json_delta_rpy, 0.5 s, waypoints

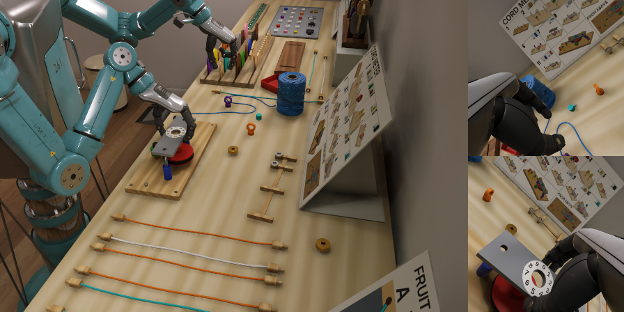R 372 -61 107, 1 0 -100, 91 -41 1, 48, tips 15 16 124, 21 79 126, 4 79 125. L 536 180 174, 0 0 -100, -95 30 0, 17, tips 15 -25 124, 15 -69 126, 7 -44 74. Base. Camera 376 -909 643, 14 79 -59, 98 -18 -1

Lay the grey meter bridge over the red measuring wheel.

{"right": {"position": {"x": -0.3, "y": 0.2, "z": -6.3}, "rotation": {"roll": 0.1, "pitch": 0.1, "yaw": 0.5}, "grip": 0.35, "thumb": {"thumb_x": 1.8, "thumb_y": 23.9, "thumb_z": -4.7}, "index": {"index_x": -0.4, "index_y": -16.6, "index_z": -2.6}, "middle": {"middle_x": 0.2, "middle_y": -8.3, "middle_z": -1.6}}, "left": {"position": {"x": 0.0, "y": -0.1, "z": 0.3}, "grip": 0.17, "thumb": {"thumb_x": 0.3, "thumb_y": -0.6, "thumb_z": 0.0}, "index": {"index_x": -0.1, "index_y": 0.2, "index_z": 0.0}, "middle": {"middle_x": 0.0, "middle_y": -0.1, "middle_z": 0.2}}}
